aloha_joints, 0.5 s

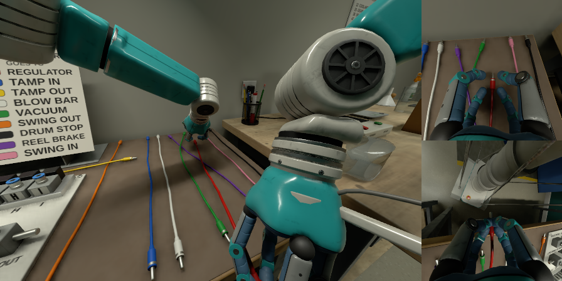R joints 98 36 -111 122 114 -38 8, 230 -59 50, -41 23 -88, 31 95 11, 5, tips 0 -6 122, 5 0 123, 0 13 122, -14 0 122. L joints 88 9 -104 51 55 -60 -127, 664 61 46, 67 22 -71, 69 -52 50, 31, tips 0 22 123, 23 0 123, 0 -22 123, -22 0 123. Torso joints 485. Base. Head 0 25. Camera 169 0 249, 91 0 -42, 0 -100 0
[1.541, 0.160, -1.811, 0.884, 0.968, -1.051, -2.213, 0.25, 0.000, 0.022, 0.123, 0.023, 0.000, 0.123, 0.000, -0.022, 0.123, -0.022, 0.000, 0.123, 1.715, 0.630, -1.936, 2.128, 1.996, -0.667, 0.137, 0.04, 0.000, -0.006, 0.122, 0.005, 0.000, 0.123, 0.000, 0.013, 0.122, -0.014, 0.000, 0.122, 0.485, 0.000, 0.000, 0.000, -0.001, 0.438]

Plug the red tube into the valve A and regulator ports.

[1.478, 0.120, -1.752, 0.712, 1.084, -0.958, -2.455, 0.25, 0.000, 0.022, 0.123, 0.022, 0.000, 0.123, 0.000, -0.022, 0.123, -0.022, 0.000, 0.123, 1.716, 0.631, -1.936, 2.129, 1.997, -0.667, 0.137, 0.00, 0.000, 0.004, 0.117, -0.009, 0.000, 0.113, -0.002, 0.001, 0.116, -0.001, -0.002, 0.115, 0.485, 0.000, 0.000, 0.000, -0.001, 0.438]
